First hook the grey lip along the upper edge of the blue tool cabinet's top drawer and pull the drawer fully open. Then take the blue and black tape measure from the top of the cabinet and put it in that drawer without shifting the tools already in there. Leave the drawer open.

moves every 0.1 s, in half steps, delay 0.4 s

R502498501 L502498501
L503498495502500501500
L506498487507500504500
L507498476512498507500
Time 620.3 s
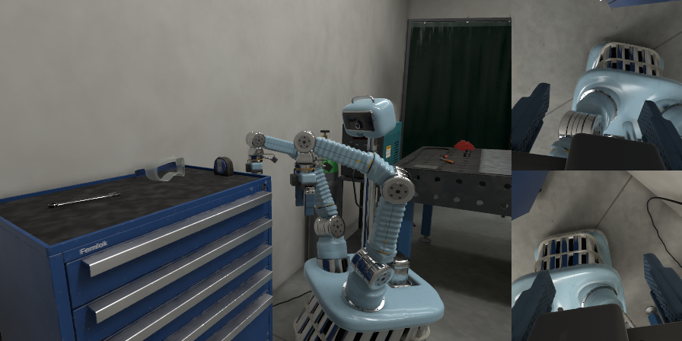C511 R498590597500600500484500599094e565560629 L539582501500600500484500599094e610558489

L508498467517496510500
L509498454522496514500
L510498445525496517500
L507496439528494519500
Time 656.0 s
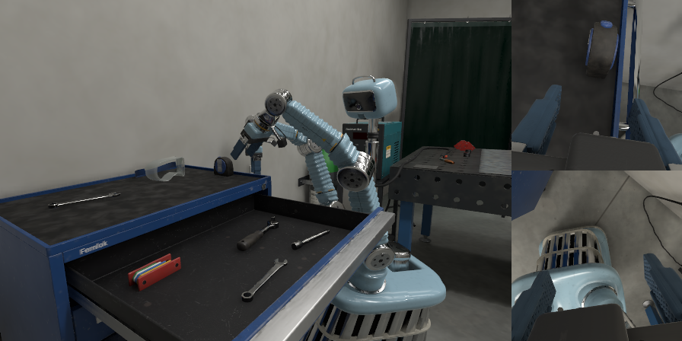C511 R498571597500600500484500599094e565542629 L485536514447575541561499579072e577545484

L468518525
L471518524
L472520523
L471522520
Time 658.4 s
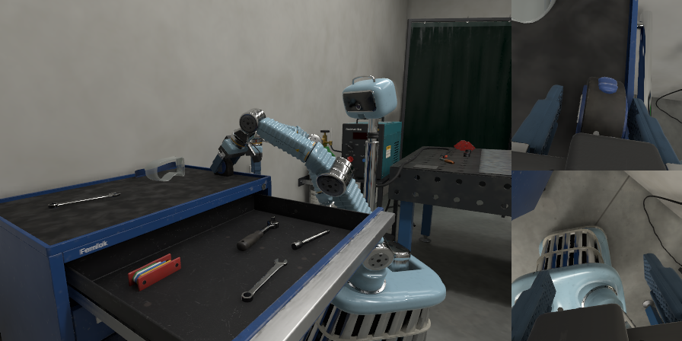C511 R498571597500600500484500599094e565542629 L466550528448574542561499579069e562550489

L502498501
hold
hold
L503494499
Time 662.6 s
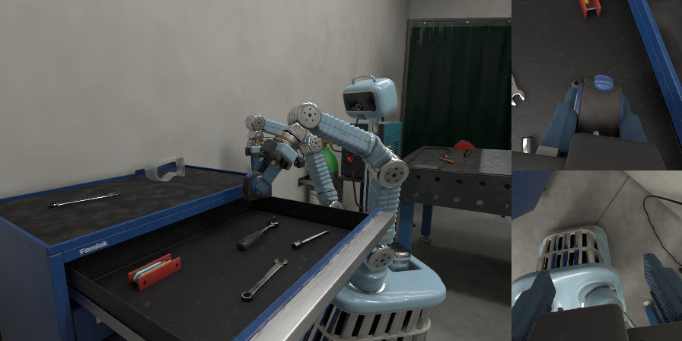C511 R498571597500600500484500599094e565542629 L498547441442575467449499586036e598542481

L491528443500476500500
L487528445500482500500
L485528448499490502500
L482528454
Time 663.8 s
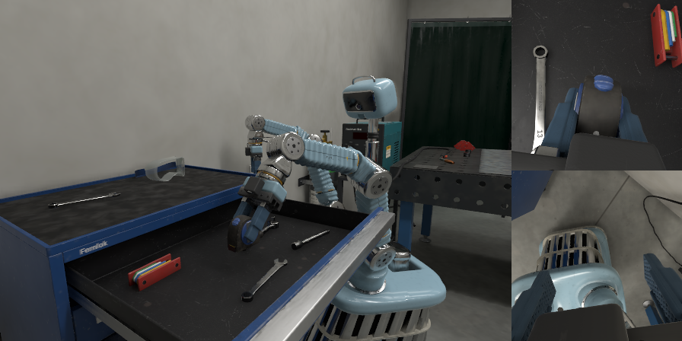C511 R498571597500600500484500599094e565542629 L490565406455574451425499567036e582549472

L497502498
hold
L502496501
hold
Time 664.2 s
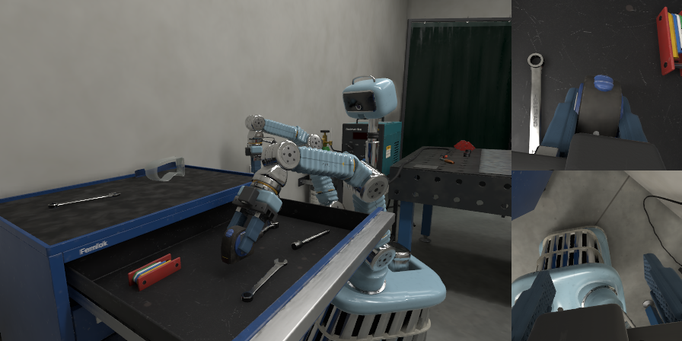C511 R498571597500600500484500599094e565542629 L488569402455574451425499567036e579550471

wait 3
L502492504
hold
hold
L501494503
hold
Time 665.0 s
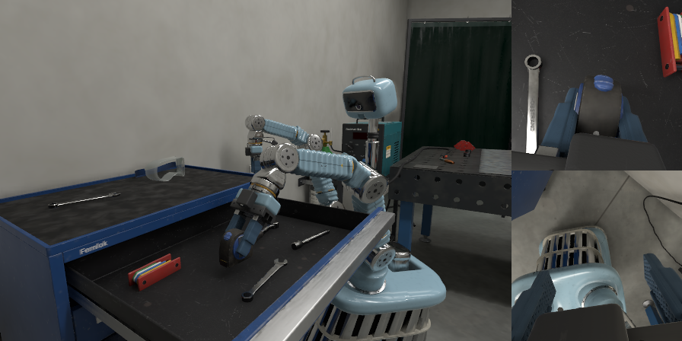C511 R498571597500600500484500599094e565542629 L487570401455574451425499567036e579551470

hold
L501498503
L502504504
L503508502
L503508502
L502506501
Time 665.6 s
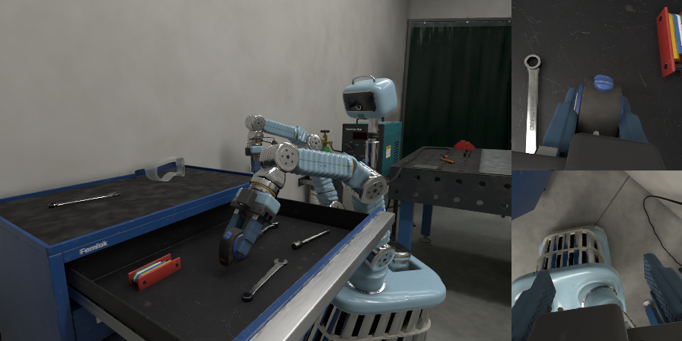C511 R498571597500600500484500599094e565542629 L487570401455574451425499567036e578551470

L502506501
L502504501
L503504502
L503502502
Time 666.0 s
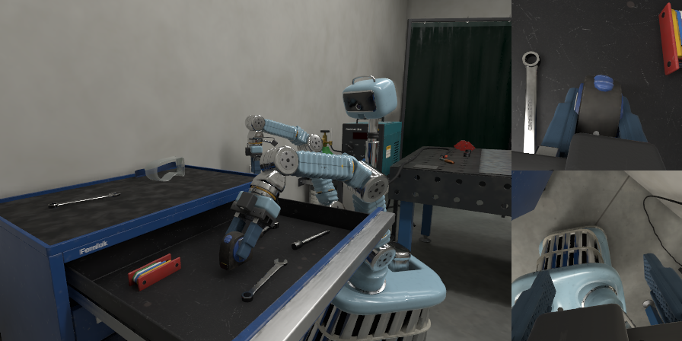C511 R498571597500600500484500599094e565542629 L487572401455574451425499567036e579550471

L504502500
L503500499
L502500501
L501500503
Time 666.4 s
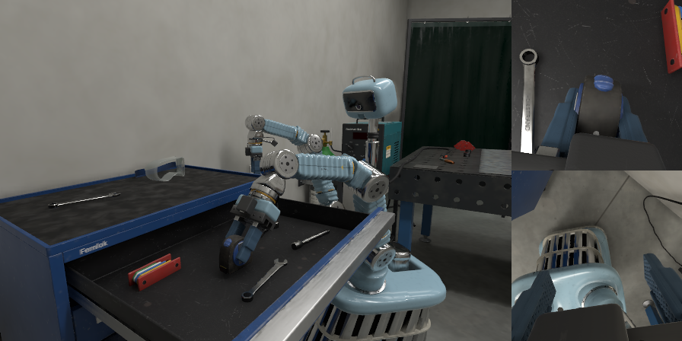C511 R498571597500600500484500599094e565542629 L487574401455574451425499567036e580550471

L502500504
L502498504
L502498501
L502500501
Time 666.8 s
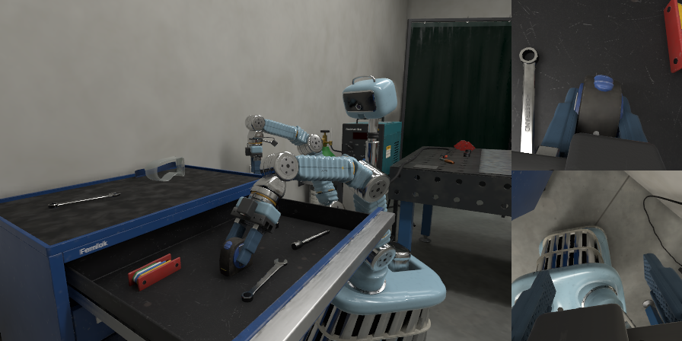C511 R498571597500600500484500599094e565542629 L487575401455574451425499567036e580550471

L502500501
L502500501
L501502503
hold
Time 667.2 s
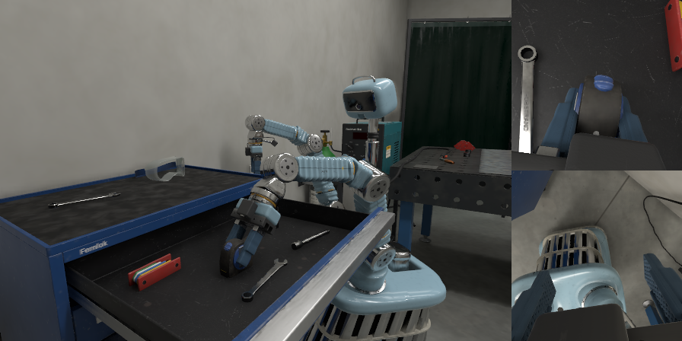C511 R498571597500600500484500599094e565542629 L487576401455574451425499567036e581550471

L502496501
hold
hold
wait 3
L501496503500500500526
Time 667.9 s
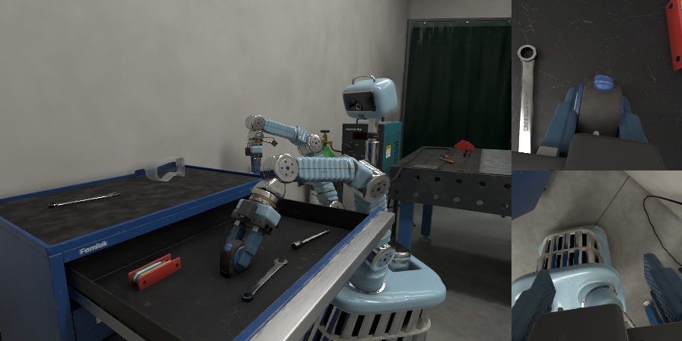C511 R498571597500600500484500599094e565542629 L487577401455574451425499567036e581550471

hold
hold
L502496501
hold
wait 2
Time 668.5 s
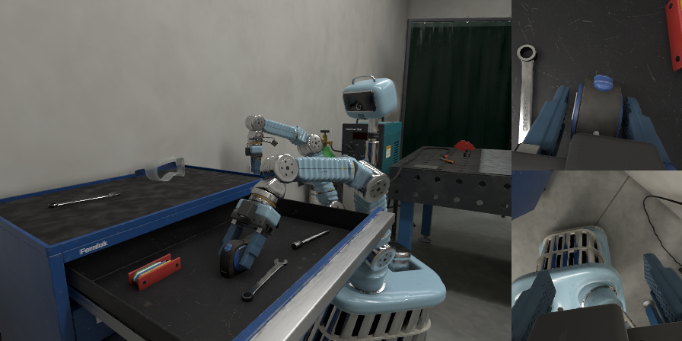C511 R498571597500600500484500599094e565542629 L487577401455574451425499567056e581550471

hold
L504492505
L509486508
L513480513
L517474518
L523468524
L527462528
L531460530
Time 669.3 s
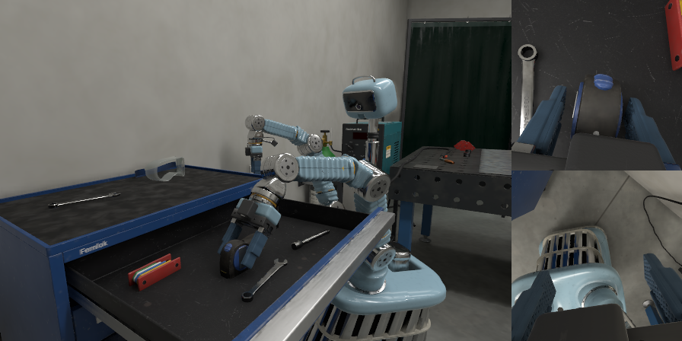C511 R498571597500600500484500599094e565542629 L487576402455574451425499567062e581550471

L532458531500500500505
L536458534
L537458535500498500507
L537458535
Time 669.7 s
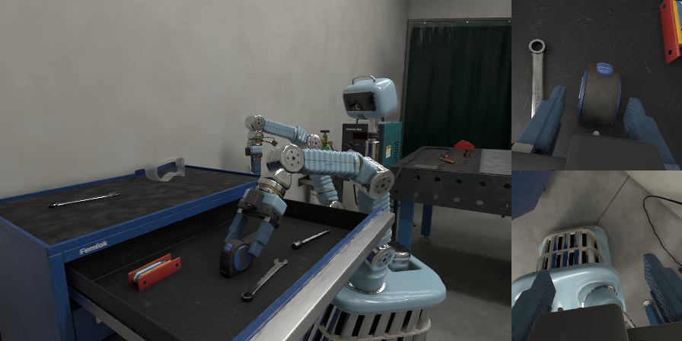C511 R498571597500600500484500599094e565542629 L491571405455574451425499567062e585547473

L539460536501500498507
L541460537
L543460538500500500508
L544462536
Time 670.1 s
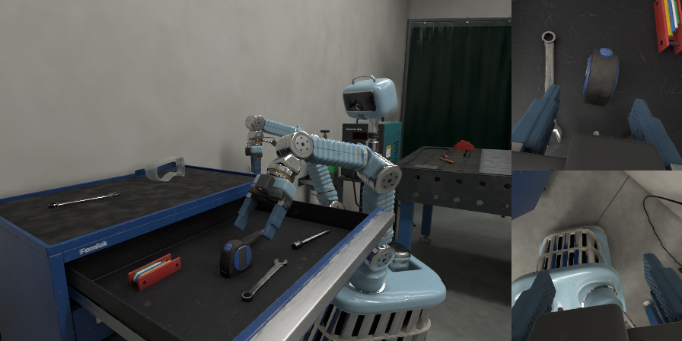C511 R498571597500600500484500599094e565542629 L498563411455574450425499566074e592545476

L544462536500500500505
L545464537
L549464539
L552464541
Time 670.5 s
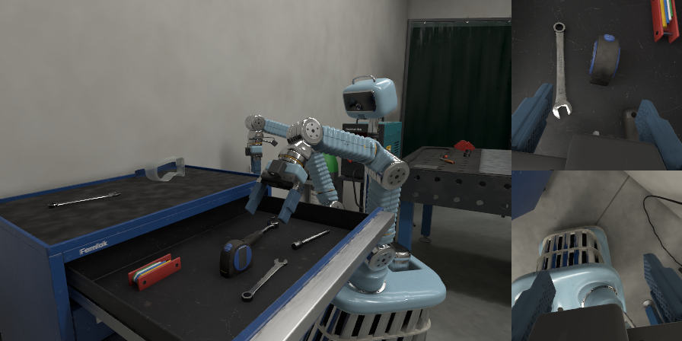C511 R498571597500600500484500599094e565542629 L505556418455574450425499566089e599543479

L554464542
L556462543
L557462542
L551466539
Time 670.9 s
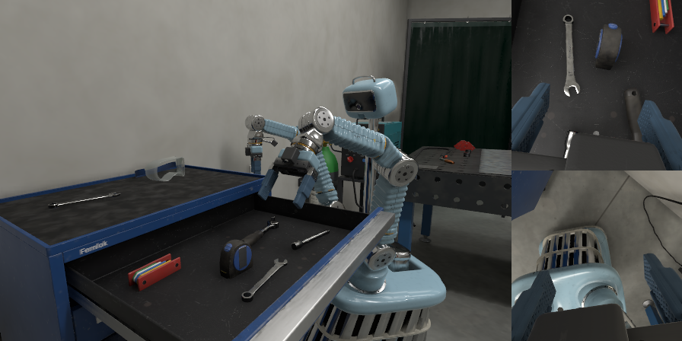C511 R498571597500600500484500599094e565542629 L514550425455574450425499566094e607542482

L546472533
L535480526
L526484518
L515490509
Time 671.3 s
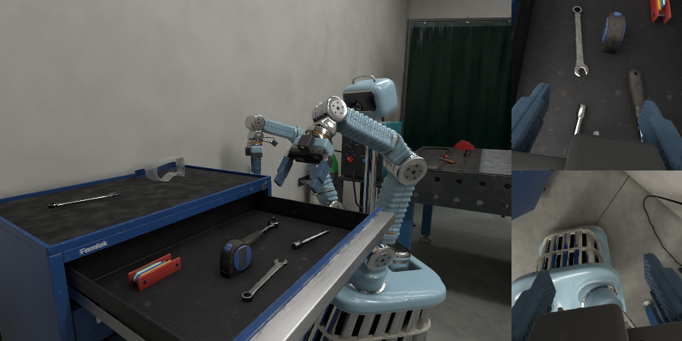C511 R498571597500600500484500599094e565542629 L524543433455574450425499566094e615541485

L507494504
hold
hold
hold
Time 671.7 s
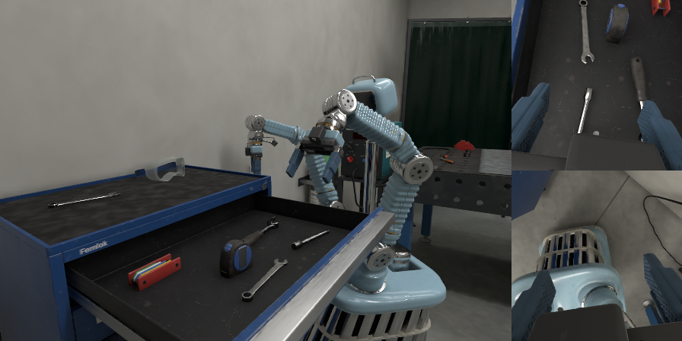C511 R498571597500600500484500599094e565542629 L531539438455574450425499566094e620542487

hold
hold
L503498499
hold
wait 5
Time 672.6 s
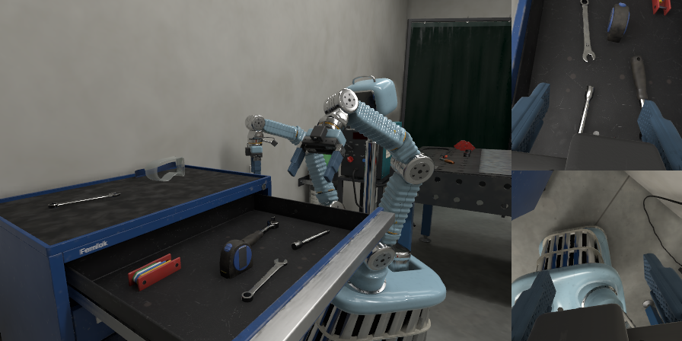C511 R498571597500600500484500599094e565542629 L532539438455574450425499566094e621542487

hold
hold
hold
hold
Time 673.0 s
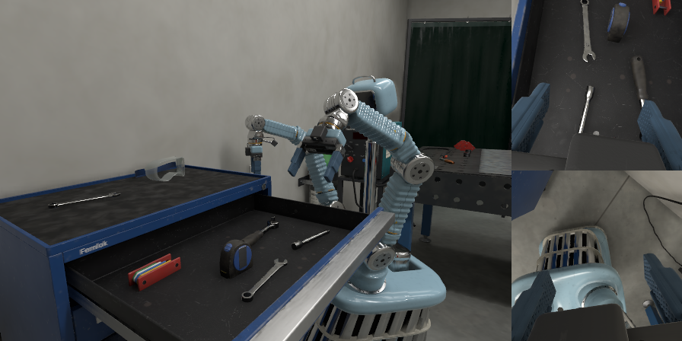C511 R498571597500600500484500599094e565542629 L532539438455574450425499566094e621542487

hold
hold
hold
hold
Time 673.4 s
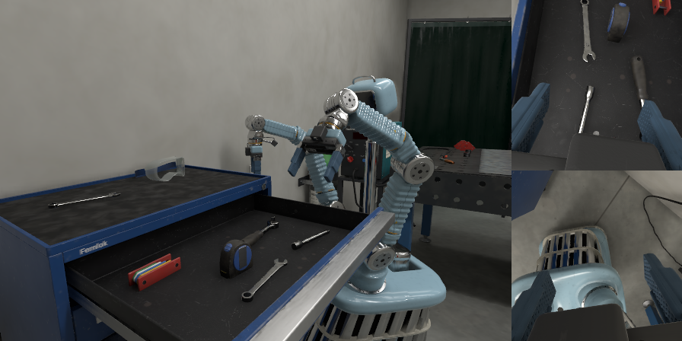C511 R498571597500600500484500599094e565542629 L532539438455574450425499566094e621542487

done
